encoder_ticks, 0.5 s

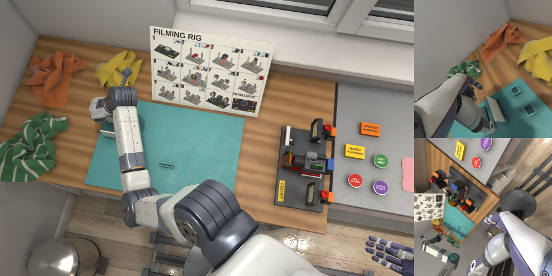R joints 37 64 -58 111 -59 65 -100, 365 -130 278, -47 88 4, 19 15 -97, 96, tips 15 -12 123, 21 106 124, 4 106 125, -13 107 122, -28 104 102. L joints -22 23 66 90 -4 -86 67, 71 744 108, 0 0 -100, 60 -80 0, 54, tips 15 0 124, 15 -94 125, 7 -44 74, -10 -40 66, -21 -39 59. Torso joints 906. Base. Camera 38 188 1139, 21 23 -95, 74 -68 0
2473,2775,1388,3309,1379,2792,912,96,15,-12,123,21,106,124,4,106,125,-13,107,122,-28,104,102,1797,2315,2795,3074,2001,1064,2806,54,15,0,124,15,-94,125,7,-44,74,-10,-40,66,-21,-39,59,906,0,0,2048

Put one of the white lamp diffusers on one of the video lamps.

2474,2775,1388,3309,1379,2792,912,96,15,-12,123,21,106,124,4,106,125,-13,107,122,-28,104,102,1806,2301,2784,3045,1987,1106,2821,54,15,0,124,16,-94,125,7,-44,74,-10,-40,65,-21,-39,59,906,0,0,2048
